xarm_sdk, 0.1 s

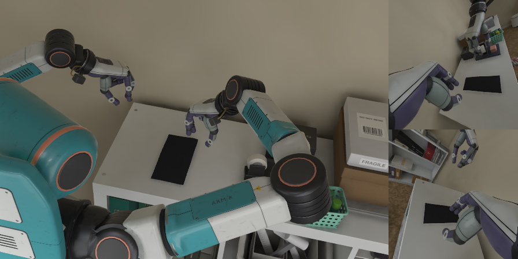R 460 -267 170, 0 0 -100, 54 84 0, 47, tips 15 17 122, 24 79 123, 6 79 123, -9 31 78, -19 32 70. L 502 -44 214, 8 -23 -97, -60 77 -22, 19, tips 15 -29 122, 24 -62 123, 6 -62 123, -9 -31 79, -18 -32 70. Camera -514 -384 1004, 76 10 -64, 20 -98 8
right.set_servo_cartesian([459.8, -267.3, 170.0, 179.8, -0.1, 147.1])
right.set_gripper_position(429)
right.move_thumb(15.4, 16.8, 122.0)
right.move_index(24.0, 78.9, 123.0)
right.move_middle(6.5, 78.7, 122.6)
right.move_ring(-8.7, 31.3, 77.7)
right.move_little(-18.6, 31.9, 70.3)
left.set_servo_cartesian([502.1, -44.4, 214.0, -167.0, -4.4, -143.2])
left.set_gripper_position(170)
left.move_thumb(15.4, -28.6, 122.4)
left.move_index(24.1, -62.1, 122.8)
left.move_middle(5.8, -62.2, 123.1)
left.move_ring(-8.8, -31.3, 78.6)
left.move_little(-18.5, -32.3, 70.5)

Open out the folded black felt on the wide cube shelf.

right.set_servo_cartesian([464.6, -240.1, 148.5, 179.3, -0.2, 156.1])
right.set_gripper_position(467)
right.move_thumb(15.4, 14.9, 122.1)
right.move_index(24.3, 80.6, 123.0)
right.move_middle(5.9, 80.9, 122.7)
right.move_ring(-8.7, 31.0, 78.5)
right.move_little(-18.2, 32.2, 71.4)
left.set_servo_cartesian([506.2, -52.8, 193.6, -164.7, -4.3, -151.4])
left.set_gripper_position(142)
left.move_thumb(15.4, -30.6, 121.4)
left.move_index(23.1, -61.1, 121.8)
left.move_middle(5.8, -61.2, 122.1)
left.move_ring(-8.9, -31.2, 78.3)
left.move_little(-18.1, -32.3, 70.5)
